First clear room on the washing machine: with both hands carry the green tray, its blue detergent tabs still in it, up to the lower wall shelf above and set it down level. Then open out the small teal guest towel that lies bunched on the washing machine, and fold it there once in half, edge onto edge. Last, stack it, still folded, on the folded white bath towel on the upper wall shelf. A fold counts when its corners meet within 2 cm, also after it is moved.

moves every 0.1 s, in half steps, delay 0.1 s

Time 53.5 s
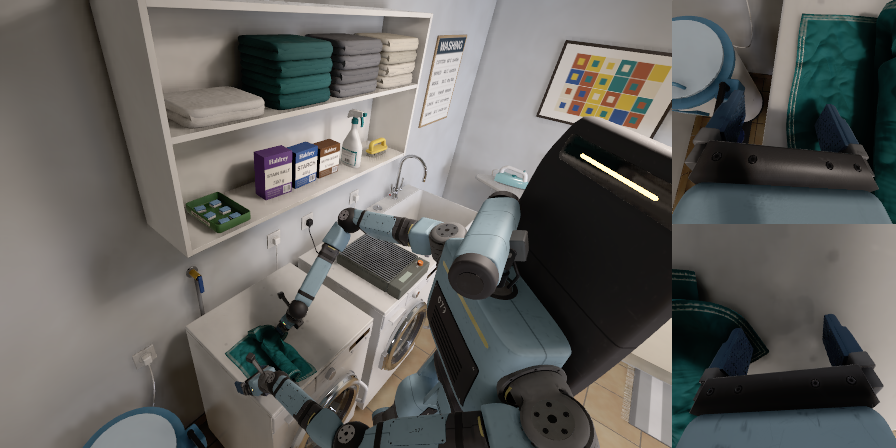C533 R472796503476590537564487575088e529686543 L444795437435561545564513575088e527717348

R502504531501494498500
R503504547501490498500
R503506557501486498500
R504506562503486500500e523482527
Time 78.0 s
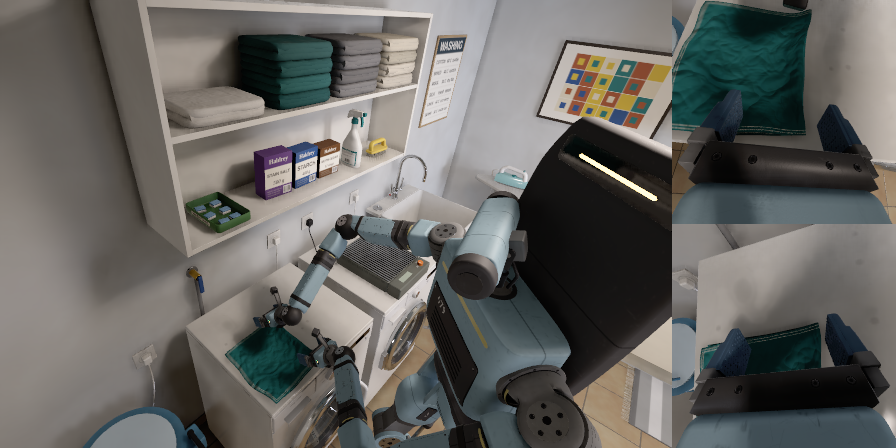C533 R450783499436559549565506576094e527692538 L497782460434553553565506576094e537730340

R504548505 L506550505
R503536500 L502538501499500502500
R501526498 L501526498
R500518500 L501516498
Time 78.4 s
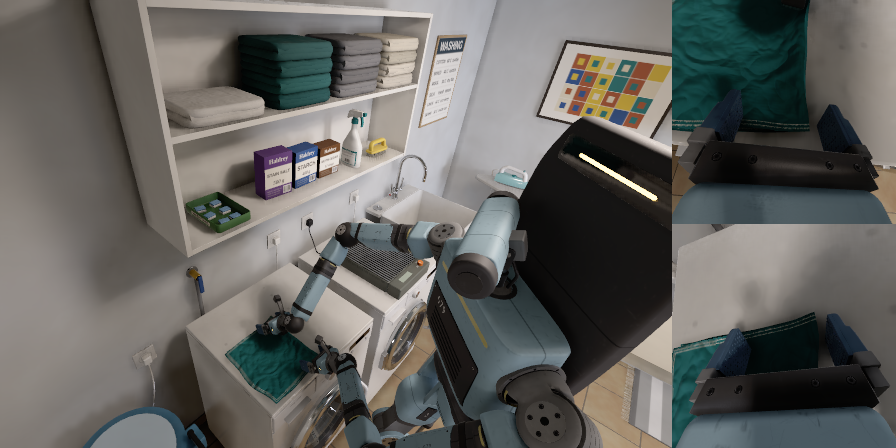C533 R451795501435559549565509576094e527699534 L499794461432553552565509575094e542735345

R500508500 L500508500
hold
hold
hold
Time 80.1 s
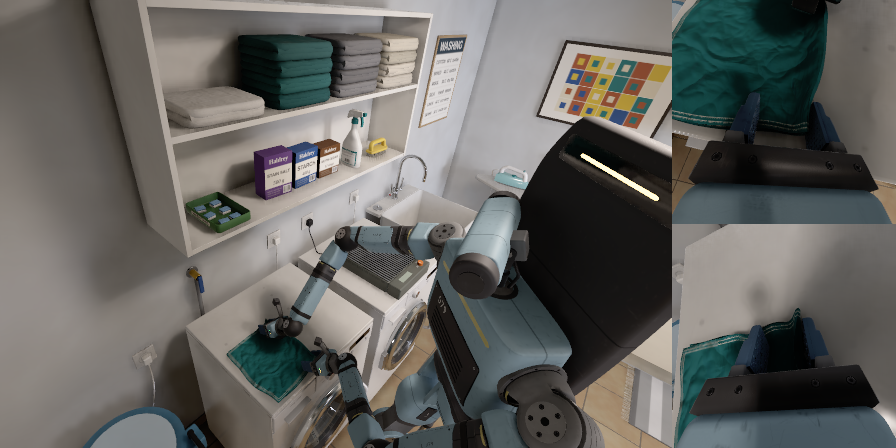C533 R448796497433558546564516575043e527702532 L496796459425552541555515582054e544736348

R487504488495500504490 L484504481492498504490
R487502488496498502490 L486504482493498502490
R489502492500498500490 L488502486497500500490
R490500493500500500490 L490502490499500502490
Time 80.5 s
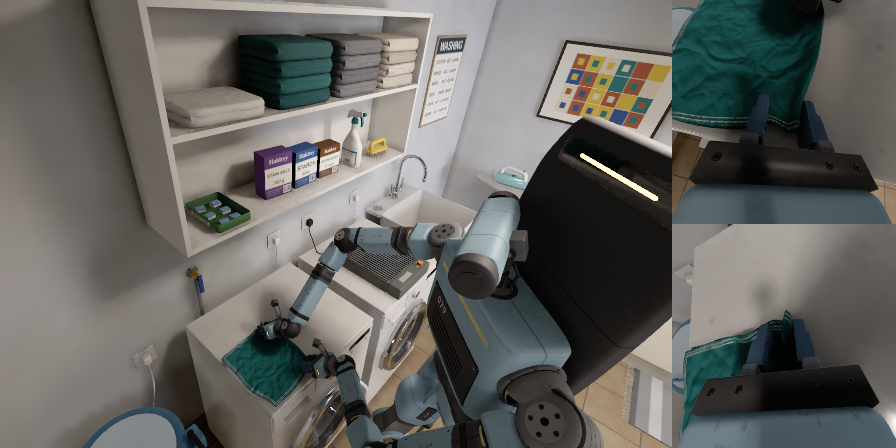C533 R446796495431558544564520574025e526702530 L493796456424552539554519582036e543735346

R492502494500500500491 L493500492500500500490
R495502496500500500492 L496500495498500499490
R499504502500500500497 L498500499498500499491
L500500500500500500492
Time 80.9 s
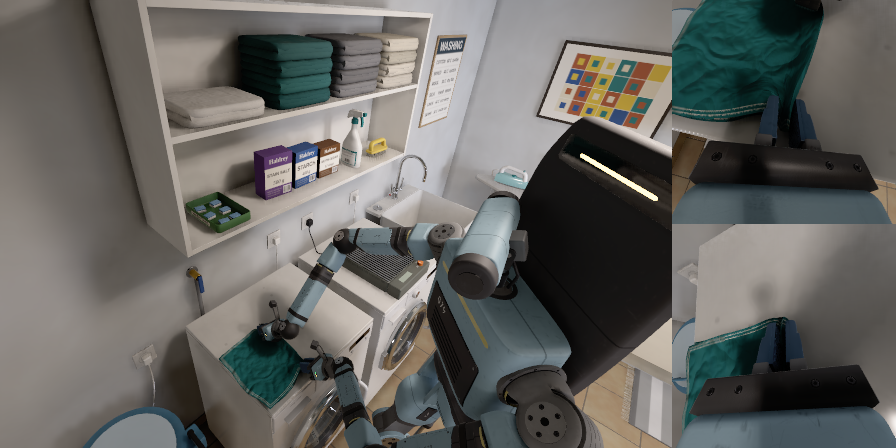C533 R444796493431558543564520574008e525703529 L492796454424552538555520581017e542735344

L500500500500500500495
L500502500500500500495
hold
L500502500
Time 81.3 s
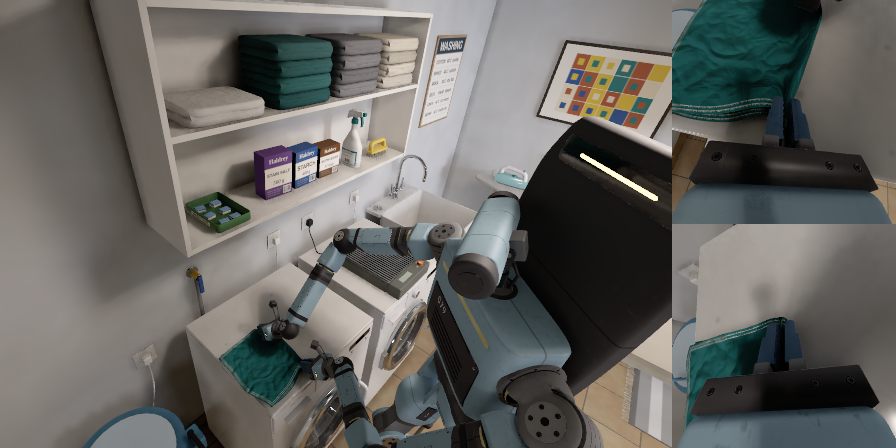C533 R444796493431558543564521574007e526703529 L492796454424552539555520581007e542735344

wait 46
R499502502 L500500500
R499494502 L500492500
R499482502e495482506 L499480502
R500464503 L499464502
R500452503 L500452500
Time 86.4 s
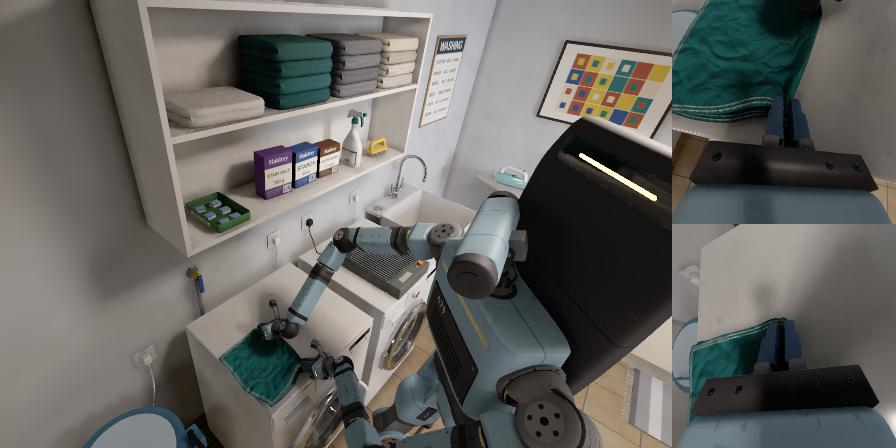C533 R444794493431558543564520574007e525701530 L492794454424552539555520581007e542734343

R500458500 L500458500
R499470502 L500472500
R497486500 L500486500
L500496500
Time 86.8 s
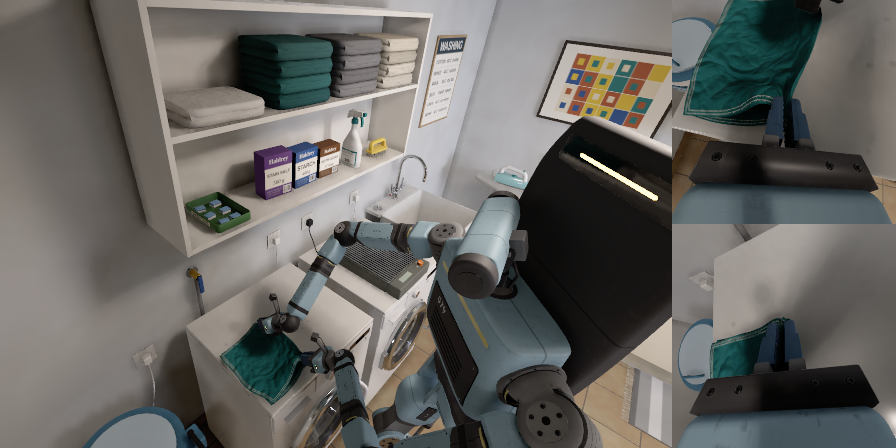C533 R445785493431558543564520574007e526696534 L492785454424552539555520581007e539732341

hold
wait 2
R500498500 L500498500
R500488500e498486499 L500488500e502490501
R499472502e498470499 L500472500e502474501
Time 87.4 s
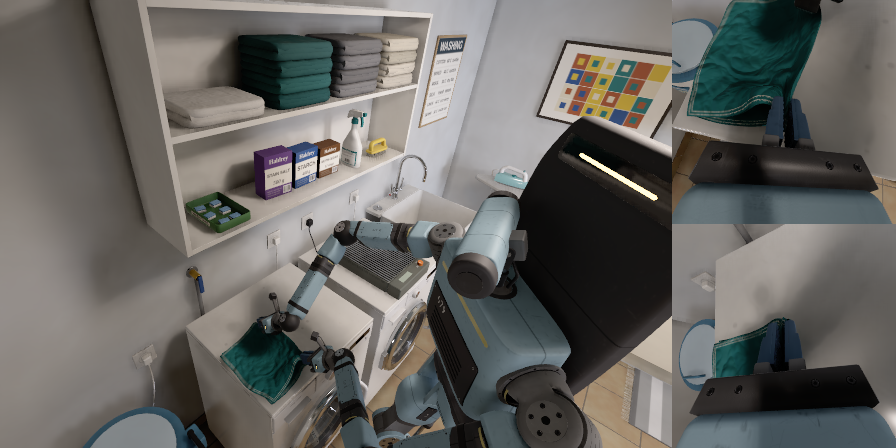C533 R445785493431558543564520574007e526696534 L492785454424552539555520581007e539732341

R500458500e498460499 L501458498e500460500
R500452500e500456500 L501452498e498456499
R500454500e500456500 L501456498e500458500
R500466500e500464497 L500468500e503462502
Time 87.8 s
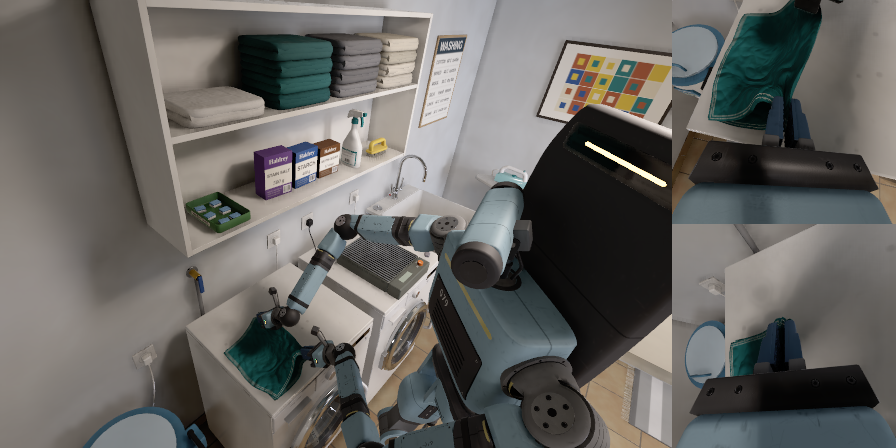C533 R445776493431558543564520574007e525688534 L491776454424552539555520581007e538724341

R499484502e498480496 L500482500e502478504
hold
hold
hold
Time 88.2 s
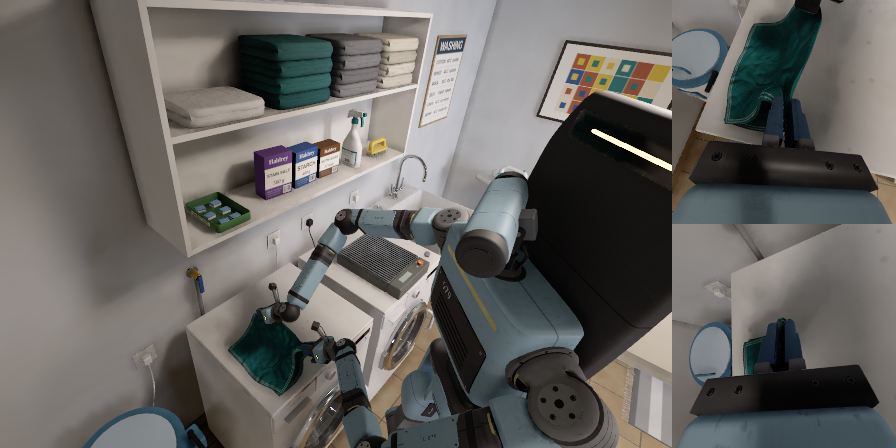C533 R445772493431558543564520574007e525682534 L492772454424552539555520581007e539719341

hold
hold
hold
R497484498 L498484496
R493464492 L494466491
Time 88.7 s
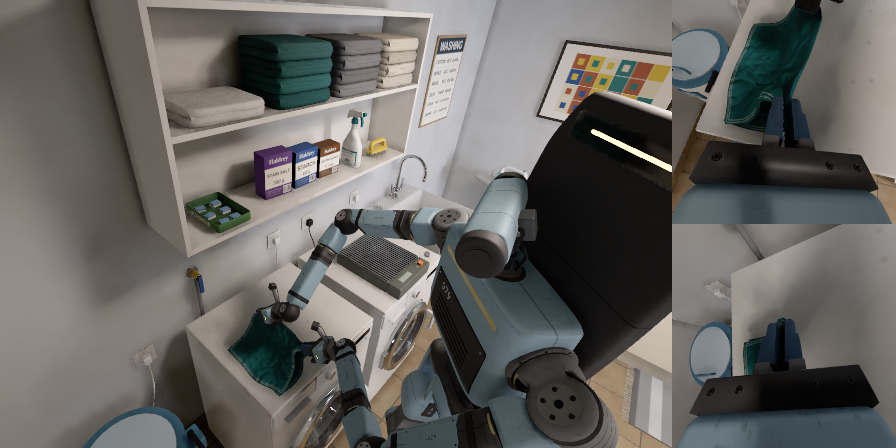C533 R445772493431558543564520574007e525682534 L491771454424552539555520581007e539719341

R489436485 L489438485
R485414479 L484414478499502502500
R482402477 L478402472499504502500
R477398473e486452505 L475398469499504502500
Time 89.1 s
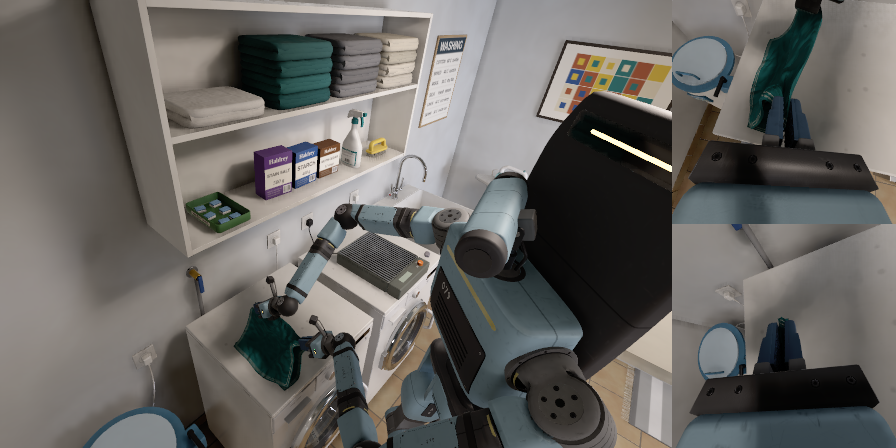C533 R442759490431558543564520574007e525677536 L489759451424552539555520581007e534714335

R472402464 L470402463499504502500
R466406455 L465408457502506501500
R461410449 L461410452502508501500
R457414446 L459414448500508503500
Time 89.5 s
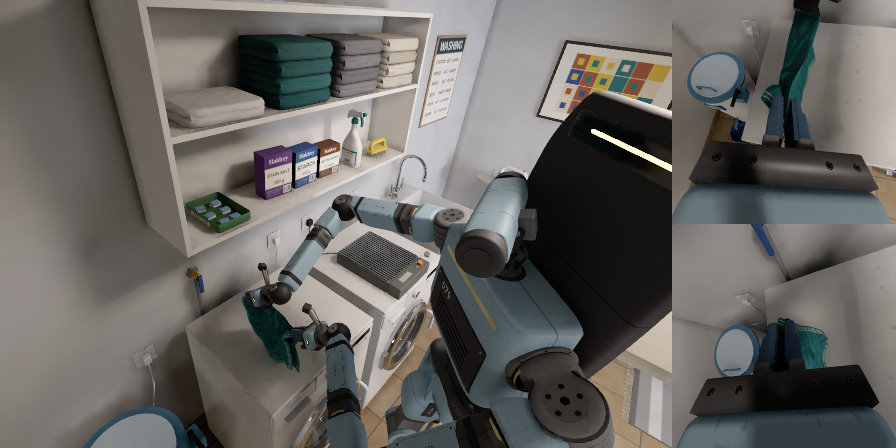C533 R437737482431558543564520574007e521668536 L482737443425551542558521579007e525703324

R459418448e467468464 L461418449500506503500
R463424453e470466466 L464424454502506501500
R472442464 L473442466502506501500
R482464477 L484464478
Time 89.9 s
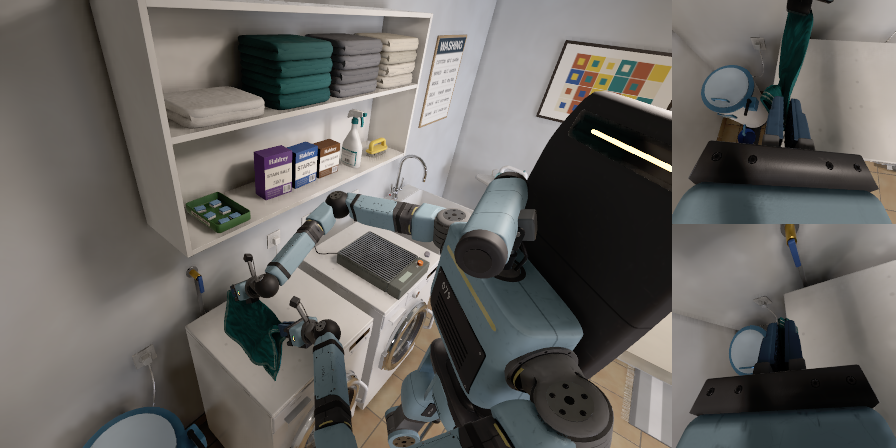C533 R428719471431558544564520574007e514661529 L474719432427550546562521576007e520690311

R491484491 L491482491
hold
L500500500
R500500500
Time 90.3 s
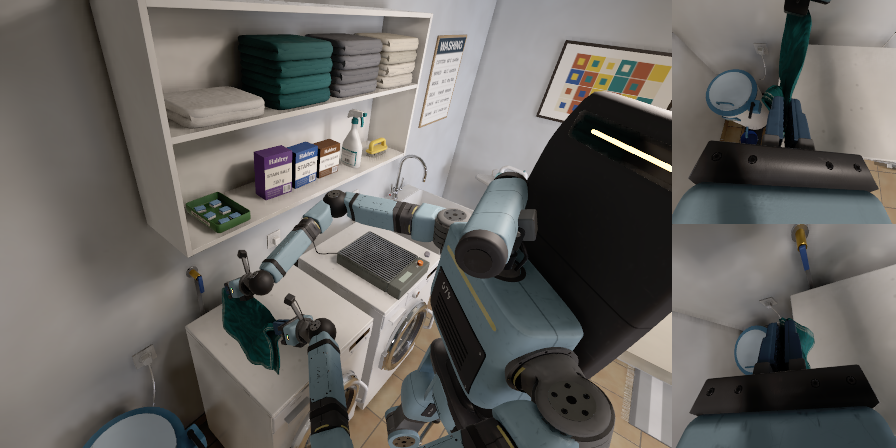C533 R425714468431558543564520574007e513659526 L471714429427549547563521575007e519687308

hold
hold
hold
hold
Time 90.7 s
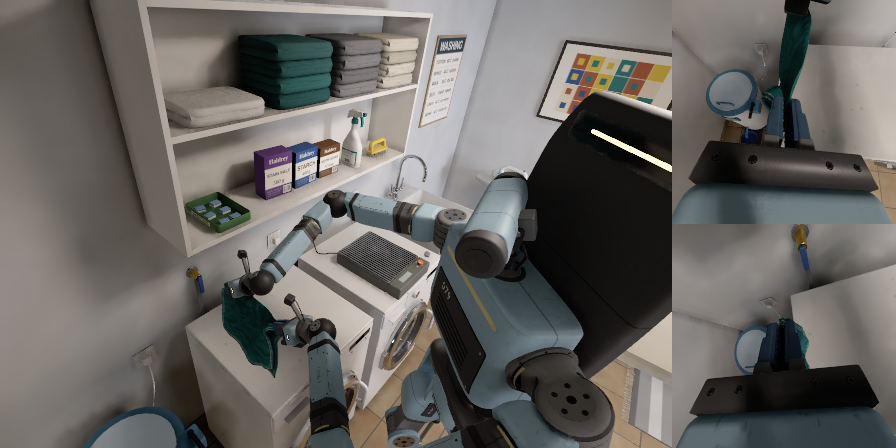C533 R425714468431558543564520574007e513659526 L471714429427549547563521575007e519687308

hold
hold
hold
hold
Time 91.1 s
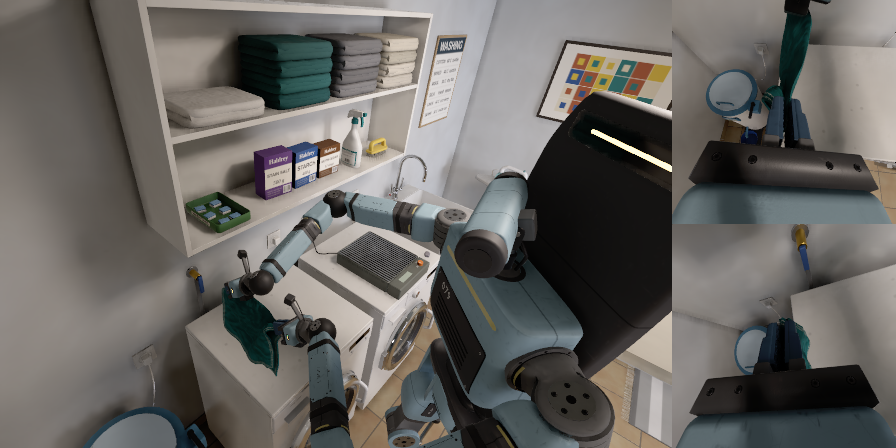C533 R425714468431558543564520574007e513659526 L471714429427549547563521575007e519687308

hold
hold
hold
hold
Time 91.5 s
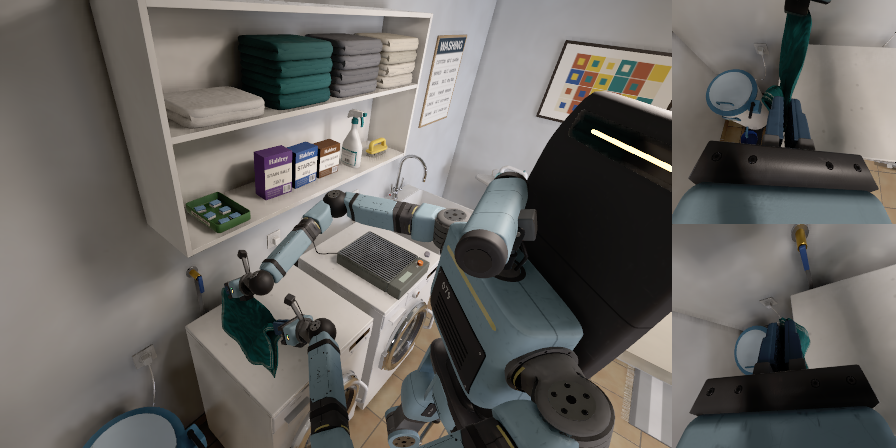C533 R425714468431558543564520574007e513659526 L471714429427549547563521575007e519687308

hold
hold
R498514499 L498514499
R495532496 L496532495
